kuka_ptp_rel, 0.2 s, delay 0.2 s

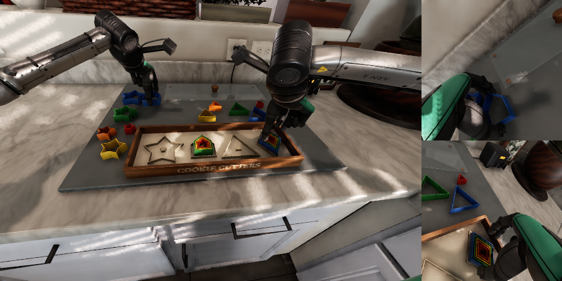R joints 124 59 -98 126 -106 112 -61, 444 -224 72, 1 0 -100, 51 -86 1, 60, tips 15 9 125, 24 84 126, 6 84 126, -10 40 66, -21 39 60. L joints 101 23 -75 70 59 -77 42, 682 105 59, 0 0 -100, -100 6 0, 55, tips 15 -12 124, 24 -82 125, 6 -81 126, -10 -43 56, -22 -41 51. Torso joints 178. Base. Head -11 31. Camera 164 10 316, 72 -17 -67, -18 -98 6

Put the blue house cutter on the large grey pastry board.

R: PTP_REL {A1 1.68, A2 -0.70, A3 -4.15, A4 0.00, A5 -0.12, A6 -2.10, A7 1.74}
L: PTP_REL {A1 -0.75, A2 0.36, A3 -0.63, A4 0.89, A5 -1.03, A6 0.65, A7 0.74}
L: GRIP(40.8)
SET_torso({t1 -1.2})
